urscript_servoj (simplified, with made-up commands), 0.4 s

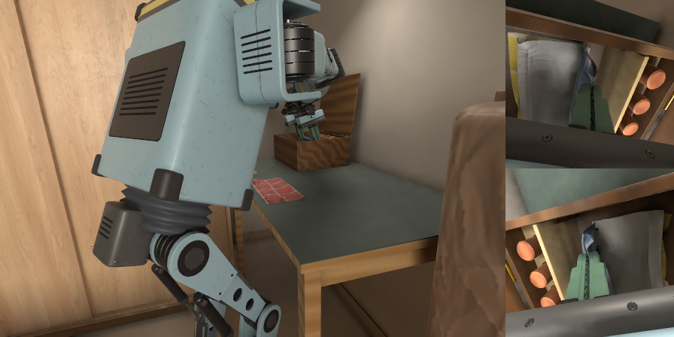R joints 116 -10 -112 43 -89 82 0, 628 -5 893, 17 -26 -95, -79 54 -29, 3. L joints 103 11 -75 42 74 -73 -95, 718 130 895, 24 -16 -96, 79 -54 30, 2. Torso joints 425. Base. Camera -419 -574 1073, 71 66 -24, 67 -74 -6
right: servoj([2.0298, -0.1751, -1.9566, 0.7575, -1.5612, 1.4326, -0.0057])
right: rq_move(249)
left: servoj([1.8018, 0.2002, -1.3029, 0.7389, 1.2969, -1.2779, -1.6628])
left: rq_move(250)
set_torso([0.425])
set_base([0.000, 0.000, 0.0000])

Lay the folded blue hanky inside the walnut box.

right: servoj([2.0006, -0.1605, -1.9215, 0.7761, -1.5209, 1.4281, -0.0103])
right: rq_move(243)
left: servoj([1.7957, 0.1887, -1.3197, 0.7071, 1.3030, -1.3543, -1.6786])
left: rq_move(255)
set_base([0.000, 0.000, 0.0003])
